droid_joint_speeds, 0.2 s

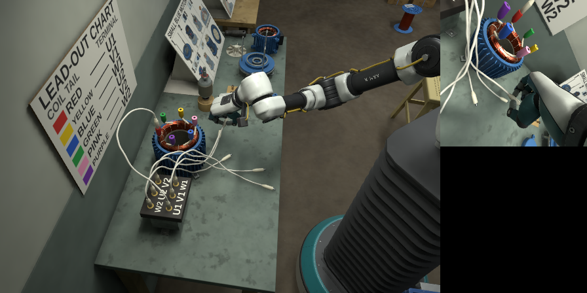R joints 15 39 104 7 -99 41, 434 -506 114, -19 -12 -97, 70 -72 -5, 1, tips 17 34 106, 19 56 108, 7 45 63, -10 43 56, -22 42 51. Torso joints 337. Base. Camera 834 143 911, -33 -55 -77, -86 51 0

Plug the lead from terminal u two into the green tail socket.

[0.17, 0.30, 0.18, 0.44, -0.24, -0.04, 1.00, 0.000, 0.000, 0.000, 0.000, 0.000, 0.000, 0.000, 0.000, 0.000, 0.000, 0.000, 0.000, 0.000, 0.000, 0.000, 0.000, 0.000, 0.000, 0.00]
